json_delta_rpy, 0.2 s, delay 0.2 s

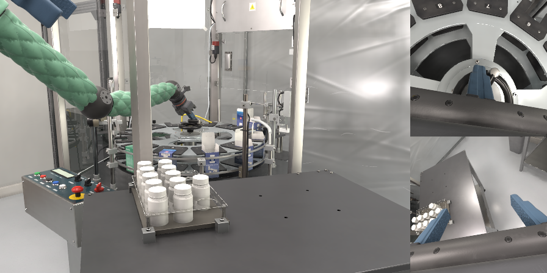R 587 -385 469, 72 23 -66, 17 -97 -15, 110. L 726 1033 99, 50 44 -75, 65 -76 0, 0. Camera 736 -815 422, 2 98 -22, 100 -2 0

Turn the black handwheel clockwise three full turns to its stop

{"right": {"position": {"x": -0.2, "y": -0.4, "z": 0.0}}, "left": {"position": {"x": 2.8, "y": -30.2, "z": 0.5}}}
